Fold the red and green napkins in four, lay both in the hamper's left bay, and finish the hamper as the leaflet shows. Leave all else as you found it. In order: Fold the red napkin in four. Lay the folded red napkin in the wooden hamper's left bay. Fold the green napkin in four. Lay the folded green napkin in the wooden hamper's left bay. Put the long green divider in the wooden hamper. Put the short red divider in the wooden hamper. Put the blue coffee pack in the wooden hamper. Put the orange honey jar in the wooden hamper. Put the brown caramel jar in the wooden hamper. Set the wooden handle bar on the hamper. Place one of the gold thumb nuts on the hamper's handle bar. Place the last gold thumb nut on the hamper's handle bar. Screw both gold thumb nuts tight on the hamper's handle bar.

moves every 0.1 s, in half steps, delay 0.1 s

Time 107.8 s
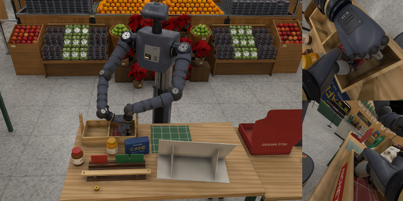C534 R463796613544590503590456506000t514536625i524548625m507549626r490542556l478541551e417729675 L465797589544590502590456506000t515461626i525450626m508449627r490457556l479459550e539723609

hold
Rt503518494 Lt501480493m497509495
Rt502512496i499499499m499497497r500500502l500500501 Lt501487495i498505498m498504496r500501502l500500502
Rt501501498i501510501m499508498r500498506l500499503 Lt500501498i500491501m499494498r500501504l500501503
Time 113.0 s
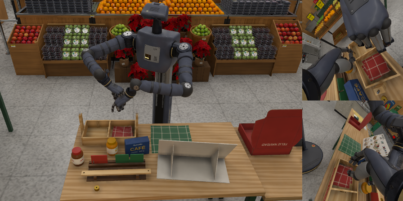C534 R446742618505600500598495483022t515528625i524565625m506566625r490540566l479539559e384695689 L456745589509600500599491509000t532422595i529390621m506460564r490463559l478463555e553708599

R456488533501536504500e469474565 L494516523499468504500
R456488533501536504500 L493516524497466506500
R459492533501534504500 L493518524499464507500
R465494527501534504500 L493522521499464507500
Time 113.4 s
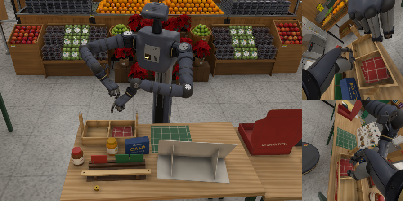C534 R436740625502600500590498457022t515528625i524565625m506566625r490540566l479539559e378690704 L454748593505600500595495530000t532422595i529390621m506460564r490463559l478463555e554712601

R470496521501536501500 L494524517497464506500e493520510
R476496516500536500500 L496524513499464504500
R477498514500536500500 L496526510500464503500
R476500516500536500500 L496528504500464500500
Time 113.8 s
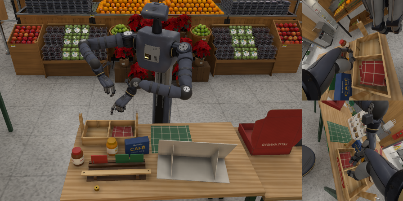C534 R430739630500600500576500435022t515528625i524565625m506566625r490540566l479539559e375688715 L453753597501600500584499555000t532422595i529390621m506460564r490463559l478463555e553717603

R476500519500536500500 L497530500501464499500
R477498517500536500500 L500532497503464497500
R479498516500534500500 L500534494501464499500
R477498514500534500500 L500536494501466499500
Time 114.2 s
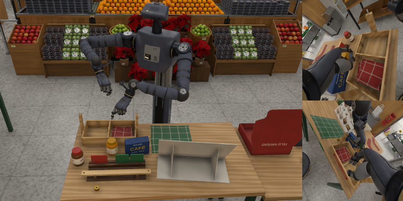C534 R424738634500600500556500417022t515528625i524565625m506566625r490540566l479539559e374686724 L452760597501600502566498575000t532422595i529390621m506460564r490463559l478463555e549722607

R477500514500536500500 L501538493501466499500
R477500517500536500500 L499538493501464499500
R476500519501536501500 L499536496501464499500e470516516
R476498519501536501500e500492525 L500534494501464499500
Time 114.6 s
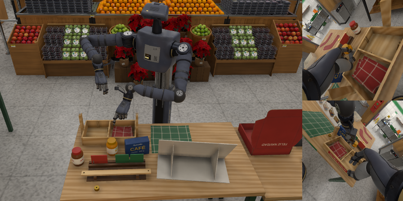C534 R420738637501600500532499405022t515528625i524565625m506566625r490540566l479539559e374686731 L452768595501600503544497590000t532422595i529390621m506460564r490463559l478463555e544727611

R479498516500536500500e500490523 L500534494501466499500
R477496514500536500500 L500542494501470499500
R477498514500534500500 L501548493501478499500
R482498513500528500500 L501554493
